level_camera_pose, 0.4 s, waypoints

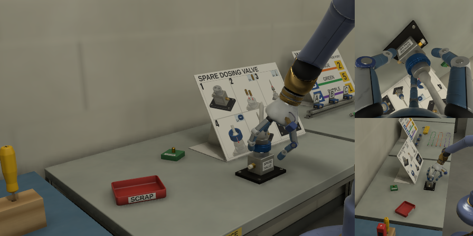R 233 356 1011, -36 91 20, -79 -42 45, 83, tips 0 -49 147, 43 25 147, -43 25 147. Camera 443, -1 25 97, 100 4 0
R558589503464591520421458545083t500500500i500500500m500500500

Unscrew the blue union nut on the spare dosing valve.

R557589501484591538466459584083i501500500m500501500
